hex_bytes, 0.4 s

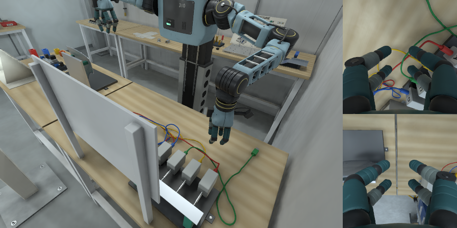R -301 212 895, 0 100 0, 80 0 -60, 29, tips 19 -23 131, 19 22 131, -19 23 131, -19 -23 131. L 170 444 415, 0 100 0, -11 0 -99, 26, tips 19 21 131, 19 -21 131, -19 -21 131, -19 21 131. Base. Camera 1360, 1 64 77, 100 -2 0

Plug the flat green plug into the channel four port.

8028047FE800800800BCB8008008008008008008008008008008008009357B47F27F87FAB97C5A800800800800800800800800800800800800800800800
